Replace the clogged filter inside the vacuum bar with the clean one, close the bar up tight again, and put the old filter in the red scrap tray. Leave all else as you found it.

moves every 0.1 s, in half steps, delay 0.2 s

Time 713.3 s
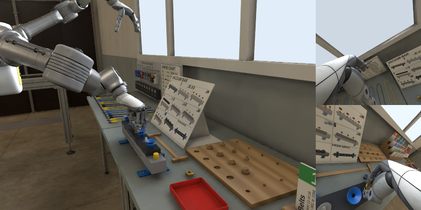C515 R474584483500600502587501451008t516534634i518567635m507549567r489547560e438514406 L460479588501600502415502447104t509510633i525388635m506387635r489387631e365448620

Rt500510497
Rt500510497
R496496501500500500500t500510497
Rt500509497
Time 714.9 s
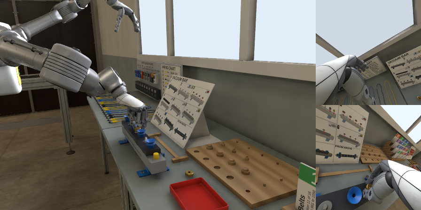C515 R475584483501600504590501456006t516534633i518565635m507549567r489547560e437513406 L459479588501600502415502447104t509510633i525388635m506387635r489387631e365448620

Rt500501500i500500499
Rt500499500i500501500
hold
Rt500499500i500500499
Rt500499500i500500499
Rt500496500i500504500
Rt499493500i499509500m500499505r500498505
Ri498509500m500499506r500497507
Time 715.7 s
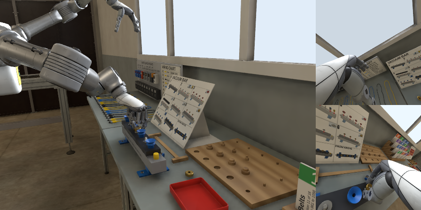C515 R474584483501600504590501456011t516532634i518569635m507549567r489547560e437513406 L459479588501600502415502447104t509510633i525388635m506387635r489387631e365448620

Rt499496500i498505500m500501508r500497507
R498498501m500500507r500499506
Rt500499500
R497498499500498500500m500499504r500500503
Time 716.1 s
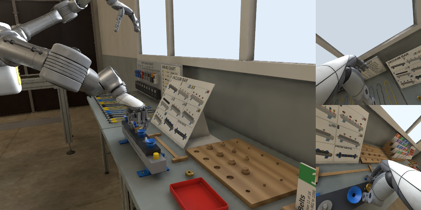C515 R474584483501600504590501456021t515526634i516578635m507548576r489544568e437513406 L459479588501600502415502447104t509510633i525388635m506387635r489387631e365448620

R492498496497492499500
R491498494496486501500
R495498496497480499500m500500501
R496498498498478501500
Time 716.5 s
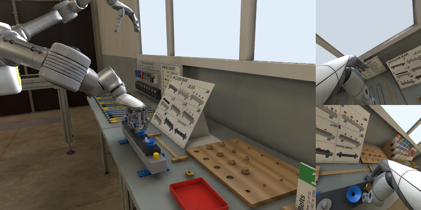C515 R474584482500600503592501460021t514525634i516578635m507547579r489544571e437513405 L459479588501600502415502447104t509510633i525388635m506387635r489387631e365448620

R496498498500474500500
R497496499500470500500
R496496498500468500500
R497498499500466500500
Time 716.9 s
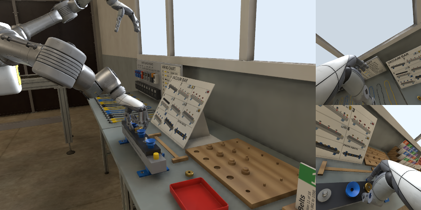C515 R474584482499600502597501478021t514525634i516578635m507547580r489544571e435509401 L459479588501600502415502447104t509510633i525388635m506387635r489387631e365448620

R498500497499466498500
R498498497499464498500
R496498498500464500500
R496498498500464500500
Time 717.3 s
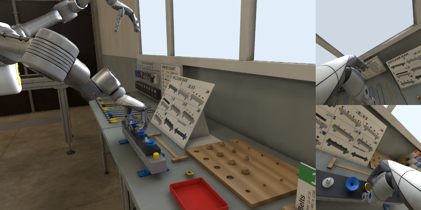C515 R473584482500600500600500502021t514525634i516578635m507547580r489544571e432504397 L459479588501600502415502447104t509510633i525388635m506387635r489387631e365448620

R496498498500464500500
R498498497500466500500
R496498498502470499500
R496498498502472499500
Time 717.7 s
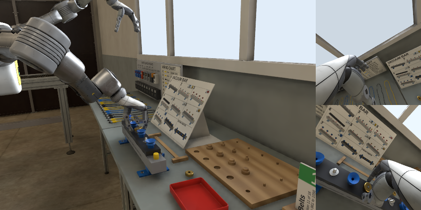C515 R473584481499600499596501527021t514525634i516578635m507547580r489544571e429498393 L459479588501600502415502447104t509510633i525388635m506387635r489387631e365448620

R496498498500474500500
R497496499500478500500
R497496499500482500500
R497498499500488500500
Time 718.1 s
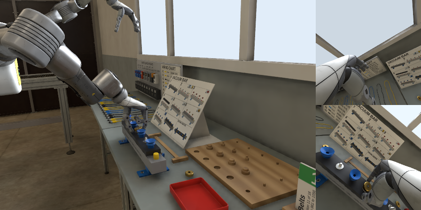C515 R473584481500600499589500545021t514525634i516578635m507547580r489544571e427494391 L459479588501600502415502447104t509510633i525388635m506387635r489387631e365448620

hold
hold
hold
hold
Rt500502500i500498500
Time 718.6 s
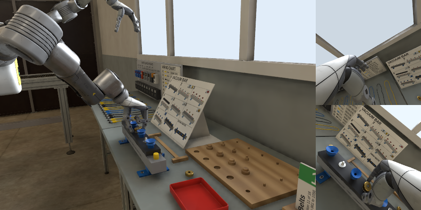C515 R473584480500600499587501549020t514526634i516577635m507547580r489544571e426493391 L459479588501600502415502447104t509510633i525388635m506387635r489387631e365448620

Rt500504500i500496500
hold
Rt500503500i500496500
Rt500503500i500496500
Ri500496500
Rt500503500i500498500
Rt500500501i500501500
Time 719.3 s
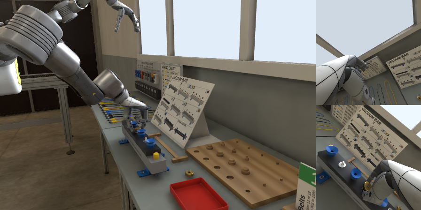C515 R473584480500600499587501549013t515531634i516573636m507547580r489544571e426493391 L459479588501600502415502447104t509510633i525388635m506387635r489387631e365448620

Rt500507498i501491498m500500499r500500499
Rt501516495i502482495m500500497r500500497
Rt502524491i504474491m500500496
Rt502523492r500500497
Rt502524492m500500497r500500497
Rt502523492m500500497r500500497
Rt502523492m500500497r500500497
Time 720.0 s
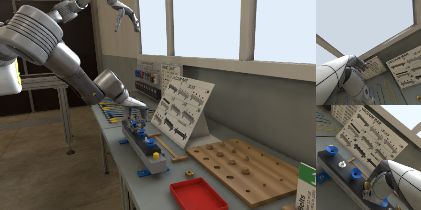C515 R473584481500600499587501549010t516533634i517571635m507547576r489544568e426493391 L459479588501600502415502447104t509510633i525388635m506387635r489387631e365448620

Rt502523492m500500497r500501497
Rt502523492m500500497r500501497
Rt502523492m500500497r500501497
Rt502523492m500500497
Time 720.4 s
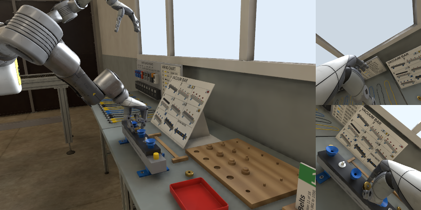C515 R473584481500600499587501549010t516533634i517571635m507547572r489544564e426493391 L459479588501600502415502447104t509510633i525388635m506387635r489387631e365448620

R497496499t502523492m500501498r500501498
Rt502523492m500501498
Rt502523492m500501499r499502499
Rt502523492m500501499
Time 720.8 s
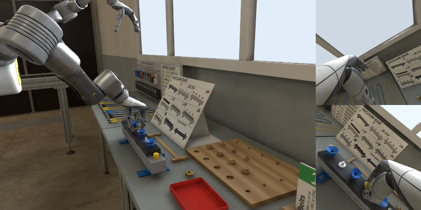C515 R473584480500600499587501549010t516533634i517571635m507548568r489546560e426493391 L459479588501600502415502447104t509510633i525388635m506387635r489387631e365448620

Rt502523492
Rt502523492
R497496499500504500500t502523492
R497496499500508500500t502523492
R496496498500510500500t502523492e506498505
R494496499500510500500t502523492
R496496501500510500500t502523492i504475491
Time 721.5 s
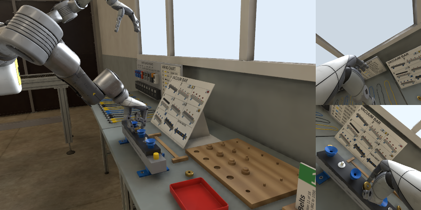C515 R473584480500600500588501547011t516533634i517571635m507549568r488547560e427493391 L459479588501600502415502447104t509510633i525388635m506387635r489387631e365448620

R496496501500510500500t502523492
R496496501500510500500t501521493i503478492
R496496501500510500500t501517495i502481494
Rt501519494i503479493
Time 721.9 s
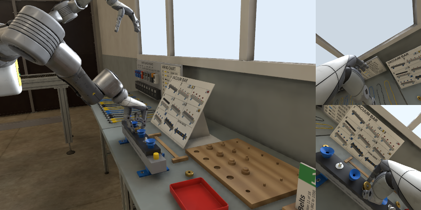C515 R473584480500600500592500540011t516533634i517571635m507549568r488547560e427494392 L459479588501600502415502447104t509510633i525388635m506387635r489387631e365449619

Rt502522493i504477492
Rt502523492i504476491
Rt502523492
Rt502523492
R496496501500504500500t501523492
R496496501500508500500t501523492
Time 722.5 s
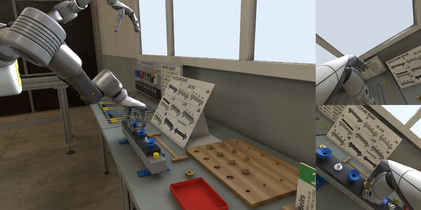C515 R473584480499600500593501537011t516533634i516570635m507549568r488547560e428495392 L459479588501600502415502447104t509510633i525388635m506387635r489387631e365449619

R496496501500510500500t501523492
R496496501500510500500t501523492
R496496501500510500500t501523492
R496496501499510498500t501523492
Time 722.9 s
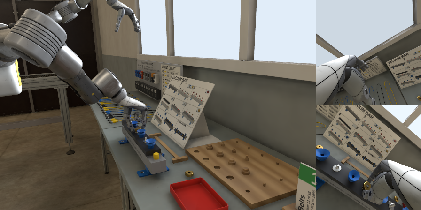C515 R473584480499600500595501532011t516533634i516570635m507549568r488547560e428496392 L459479588501600502415502447104t509510633i525388635m506387635r489387631e365449619

R494496499499510498500t501523492
R494496499500510500500t501523492
R494496499498508501500t501523492
Rt501523492i504476491
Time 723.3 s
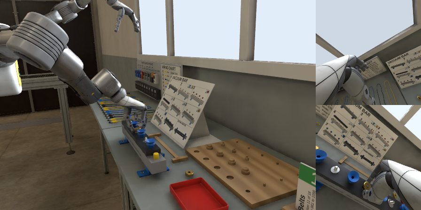C515 R473584480500600500597500525010t516533634i516570635m507549568r488547560e429497393 L459479588501600502415502447104t509510633i525388635m506387635r489387631e365449619

Rt501523492
Rt501523492
Rt501523492
R496496501500504500500t501522492
R496496501500508500500t501522492i504475491
R496496501500510500500t501523492
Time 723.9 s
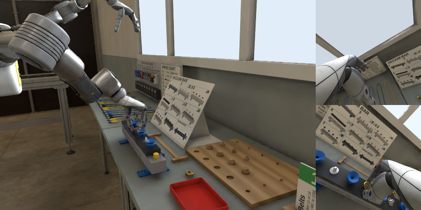C515 R473584480499600499597501524010t516533634i516570635m507549568r488547560e429498393 L459479588501600502415502447104t509510633i525388635m506387635r489387631e365449619

R496496501500510500500t501523492
R496496501500510500500t501523492
R496498501500512500500t501523492
R496498501500512500500t501523492
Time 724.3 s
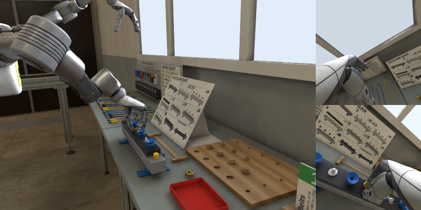C515 R473584480499600500598501517010t516533634i516570635m507549568r488547560e430499394 L459479588501600502415502447104t509510633i525388635m506387635r489387631e365449619

R496498501500510500500t501523492
Rt501523492
Rt501523492
Rt500523492
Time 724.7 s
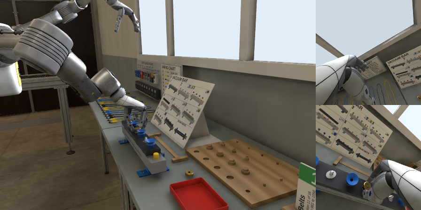C515 R473584481499600500599501511010t516533634i516570635m507549568r488547560e430500395 L459479588501600502415502447104t509510633i525388635m506387635r489387631e365449619

R496498501500502500500t500523492
Rt500523492
R496498501500506500500t500523492
R496498501500508500500t500523492
R497498499499510498500t500523492
R496496498499510498500t500523492
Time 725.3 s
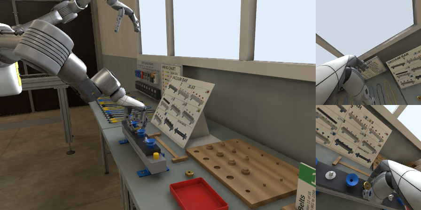C515 R473584481499600500600501508010t516533634i516570635m507549568r488547560e431501395 L459479588501600502415502447104t509510633i525388635m506387635r489387631e365449619

R496496498500512500500t500523492
R497498499500512500500t500523492
R496498501500512500500t500523492
R496498501500510500500t500523492
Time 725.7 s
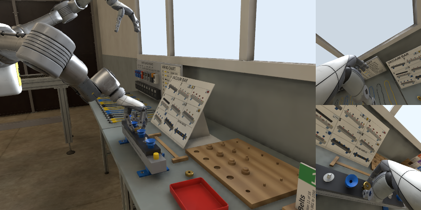C515 R473584480499600500600501502010t516533634i516570635m507549568r488547560e431503396 L459479588501600502415502447104t509510633i525388635m506387635r489387631e365449619

Rt500523492
Rt500523492
Rt500523492
Rt500523492
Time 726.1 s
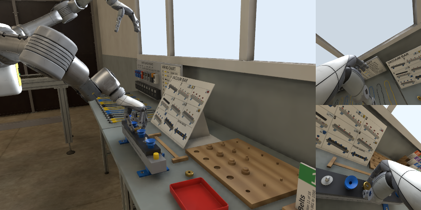C515 R473584481499600500600501497010t516533634i516570635m507549568r488547560e432504397 L459479588501600502415502447104t509510633i525388635m506387635r489387631e365449619

R496498501500502500500t500523492
R496496501500506500500t500523492
R496496501500508500500t500523492
R496498501500510500500t500523492
R496496501498510501500t500523492
R496498501498510501500t500523492
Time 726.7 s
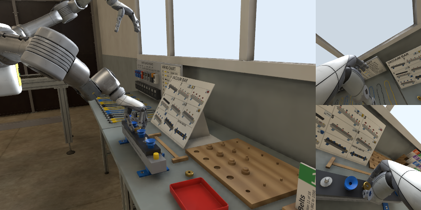C515 R473584481499600500600501493010t516533634i516570635m507549568r488547560e432505398 L459479588501600502415502447104t509510633i525388635m506387635r489387631e365449619

R496498501500510500500t500523492
R496498501499510498500t500523492
R496498501499508498500t500523492
R496496501500506500500t500523492
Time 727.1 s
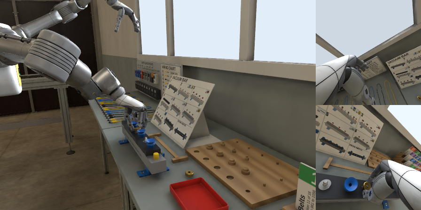C515 R473584481499600500599501486010t516533634i516570635m507549568r488547560e433506399 L459479588501600502415502447104t509510633i525388635m506387635r489387631e365449619

Rt500523492
Rt500523492
Rt500523492
Rt500523492
R496498501500504500500t499523492
R496498501500508500500t499523492
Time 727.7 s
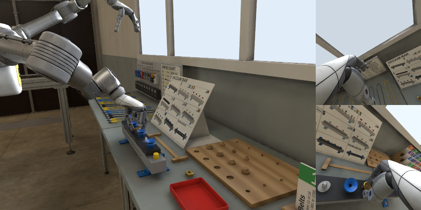C515 R473584481499600500599501484010t516533634i516570635m507549568r488547560e434507399 L459479588501600502415502447104t509510633i525388635m506387635r489387631e365449619

R496498501500510500500t499523492
R496498501500510500500t499523492
R496498501500510500500t499523492
R496498501500510500500t499523492
